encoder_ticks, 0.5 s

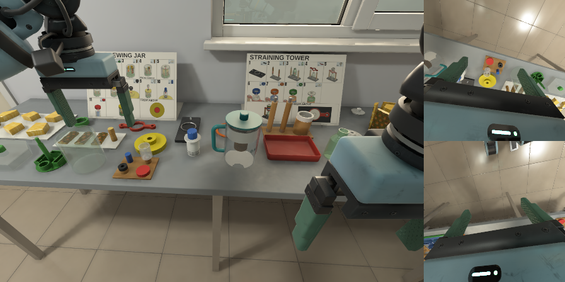R joints 126 37 -55 131 -61 115 -79, 329 -159 258, 0 0 -100, 0 100 0, 110. L joints 132 35 -71 83 -85 115 -129, 559 225 269, 0 0 -100, 0 100 0, 110. Torso joints 330. Base. Camera 226 0 469, 79 0 -61, 0 -100 0
3481,2464,1423,3534,1348,3358,1154,110,3545,2447,1242,2995,1084,3358,577,110,330,0,0,2048

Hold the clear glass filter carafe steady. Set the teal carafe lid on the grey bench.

3482,2467,1424,3537,1351,3358,1155,110,3546,2447,1242,2999,1086,3359,580,110,330,122,70,2033
